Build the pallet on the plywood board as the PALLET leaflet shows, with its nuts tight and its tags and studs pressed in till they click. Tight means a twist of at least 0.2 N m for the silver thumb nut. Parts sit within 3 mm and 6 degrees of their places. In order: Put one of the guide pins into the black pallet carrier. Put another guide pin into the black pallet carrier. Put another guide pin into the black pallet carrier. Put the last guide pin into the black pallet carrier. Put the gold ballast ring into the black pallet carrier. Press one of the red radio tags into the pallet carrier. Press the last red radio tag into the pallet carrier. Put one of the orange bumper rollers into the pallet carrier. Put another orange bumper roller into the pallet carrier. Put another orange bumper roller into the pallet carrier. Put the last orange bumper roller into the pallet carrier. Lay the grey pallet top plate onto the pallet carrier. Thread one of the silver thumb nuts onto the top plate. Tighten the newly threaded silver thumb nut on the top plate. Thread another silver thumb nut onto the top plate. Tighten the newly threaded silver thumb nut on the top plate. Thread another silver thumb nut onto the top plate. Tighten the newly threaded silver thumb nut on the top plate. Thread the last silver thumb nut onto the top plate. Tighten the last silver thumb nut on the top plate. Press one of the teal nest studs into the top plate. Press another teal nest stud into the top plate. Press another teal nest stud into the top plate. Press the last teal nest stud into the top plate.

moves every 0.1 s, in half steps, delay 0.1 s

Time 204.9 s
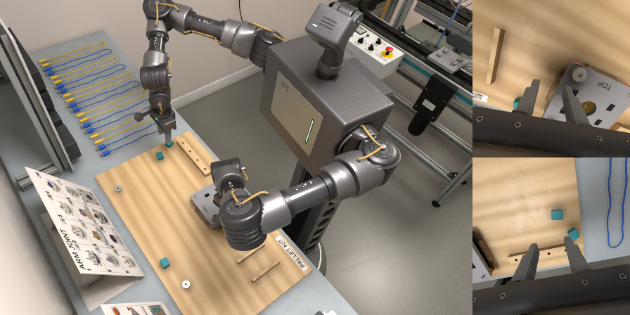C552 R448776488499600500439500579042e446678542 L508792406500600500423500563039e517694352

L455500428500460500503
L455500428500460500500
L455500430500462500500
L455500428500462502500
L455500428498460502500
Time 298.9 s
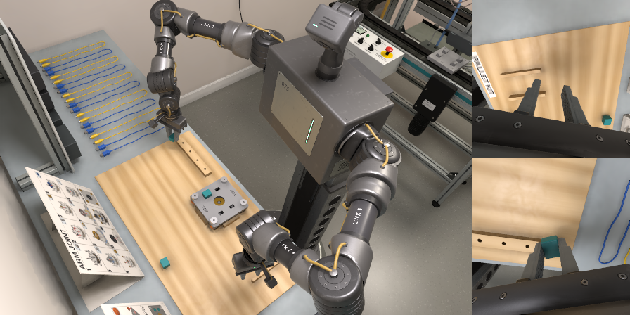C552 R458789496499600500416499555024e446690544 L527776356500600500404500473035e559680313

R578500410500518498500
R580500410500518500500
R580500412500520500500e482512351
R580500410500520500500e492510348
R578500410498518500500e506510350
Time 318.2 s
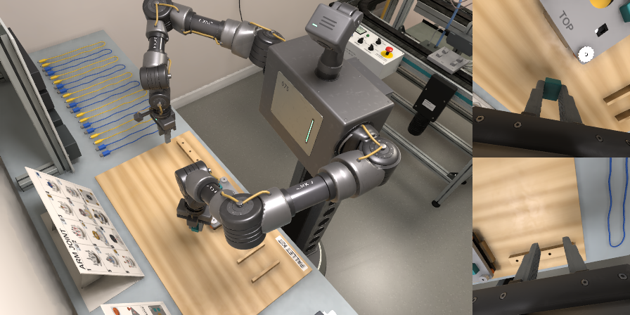C552 R448776488500600500440500580038e446678541 L484789402500600500596500473024e515693356

L542498540500538500500
L542498540500538500500
L543500542500540500500
L543500542500540500500
L543500542502540498500
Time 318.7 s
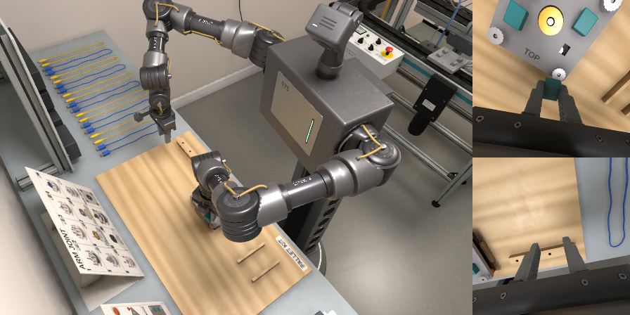C552 R448776488500600500440500580038e446678541 L496789414500600500579500439024e512693362

L540504539500538498500
L533522532500530500500
L523538521500520500500
L512534510
L503518504
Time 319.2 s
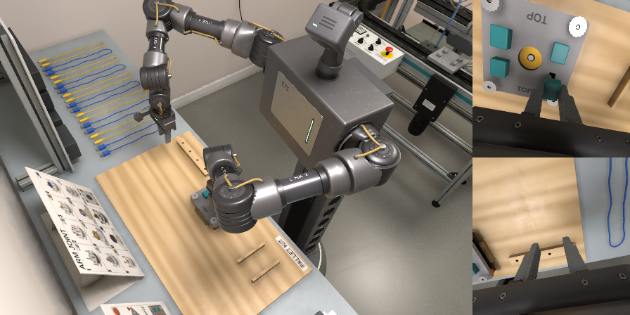C552 R448776488500600500440500580038e446678541 L504794421500600500560500420024e511698368

L500506500
hold
hold
L500500500
hold
L500500500500502500500
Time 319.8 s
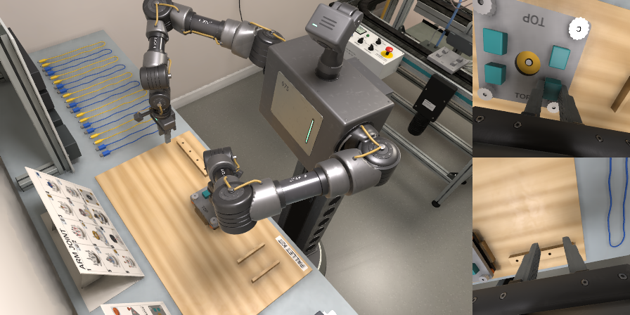C552 R448776488500600500440500580038e446678541 L504795422500600500560500420024e511698368

L500502500
L500506500
L500510500500500502500
L500512500e499500504
L502512500e499500504
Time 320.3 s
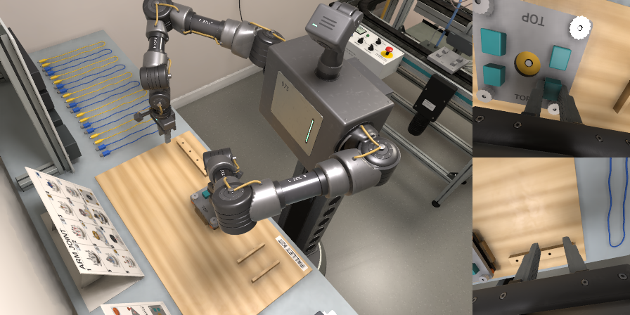C552 R448776488500600500440500580038e446678541 L504797422500600500560500420024e511699368

L500510500e500506502
L500510500
L500508500
hold
hold
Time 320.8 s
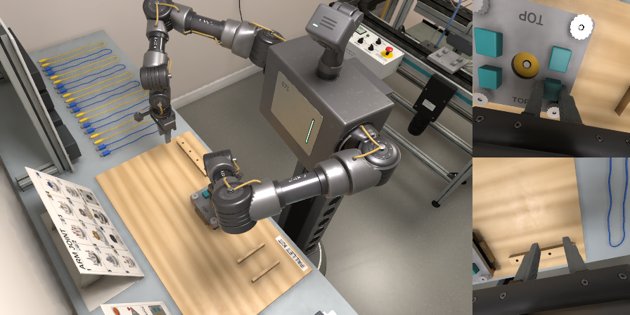C552 R448776488499600500440500580038e446678541 L504798422500600500560500420024e511700369

L500502500502500500514
L500500500
hold
L500500500500500500500
hold
L502496502
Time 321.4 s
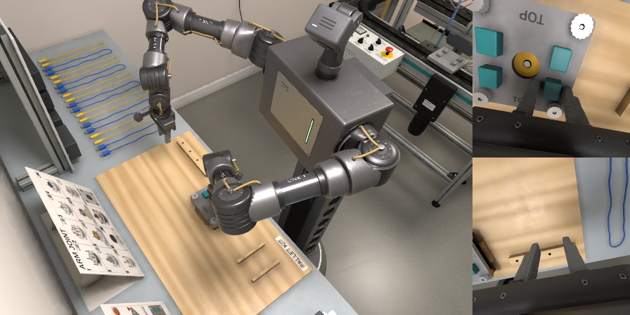C552 R448776488500600500440500580038e446678541 L504799422500600500560500420038e511700369

L502480500
L503462493
L509448466
L519444439
L528454413
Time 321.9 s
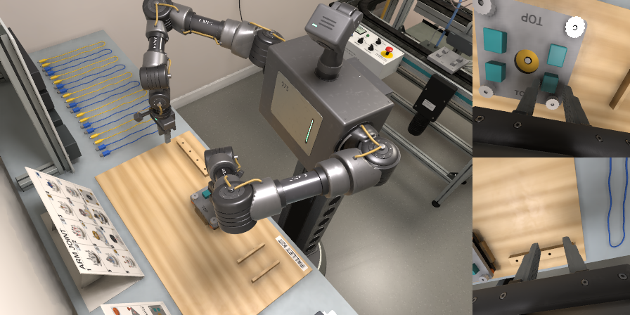C552 R448777488500600500440500580038e446678541 L505791418500600500560500420038e512693362

L534470400
L537480394e555474403
L535482392e563470402
L533482394
L535480394
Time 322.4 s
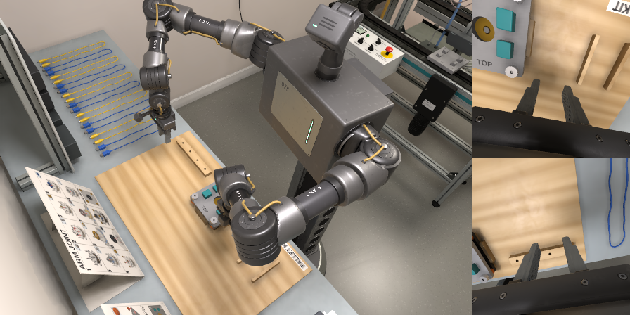C552 R448776488500600500440500580038e446678541 L514783392500600500560501420038e527685337

L537480396
L535480396
L533482396
L532484400e592474438
L527486419e575480457
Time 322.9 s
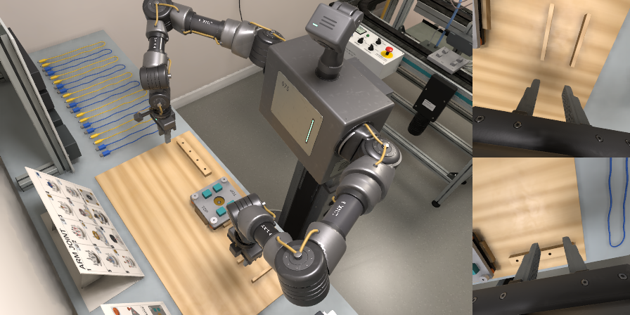C552 R448776488500600500440500580038e446678541 L523778366500600500560501420038e551680317

L518490445
L510494472
hold
hold
hold
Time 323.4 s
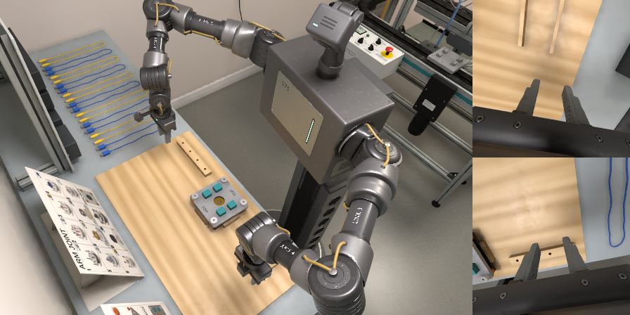C552 R448776488500600500440500580038e446678541 L526777356500600500560501420038e558678313

hold
hold
hold
hold
hold
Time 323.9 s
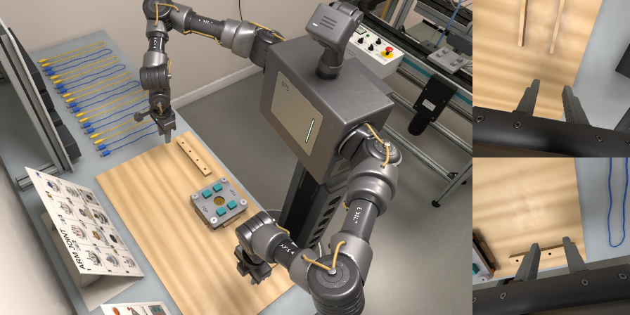C552 R448776488500600500440500580038e446678541 L526777356500600500560500420038e558678313

hold
hold
hold
hold
hold
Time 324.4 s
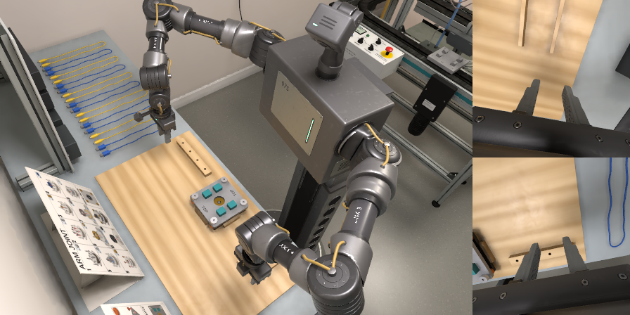C552 R448776488500600500440500580038e446678541 L526777356500600500560500420038e558678313

hold
hold
hold
hold
hold
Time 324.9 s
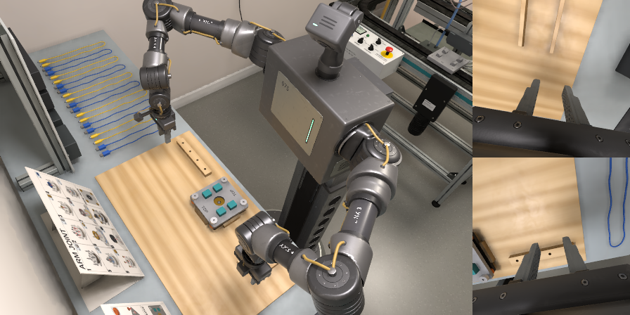C552 R448776488500600500440500580038e446678541 L526777356500600500560500420038e558678313

done
